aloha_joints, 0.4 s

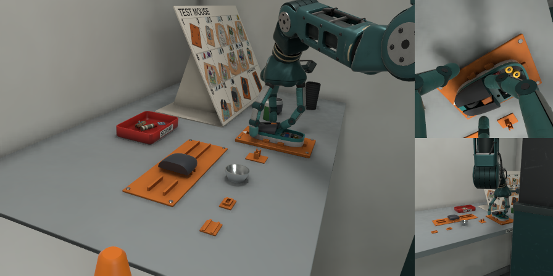R joints 69 -3 102 -16 -64 -161, 169 -327 39, -7 3 -100, -5 100 4, 74, tips 0 -46 152, 9 5 150, -68 39 153. Torso joints 812. Base. Camera 408 441 307, -9 -92 -38, -99 7 8
[1.203, -0.048, 1.780, -0.272, -1.123, -2.812, 0.50, 0.000, -0.046, 0.152, 0.009, 0.005, 0.150, -0.068, 0.039, 0.153, 0.812, 0.000, 0.000, 0.000]

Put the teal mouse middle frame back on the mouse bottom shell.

[1.201, -0.056, 1.816, -0.269, -1.152, -2.819, 0.51, 0.000, -0.046, 0.152, 0.011, 0.006, 0.154, -0.068, 0.040, 0.153, 0.813, 0.000, 0.000, 0.000]
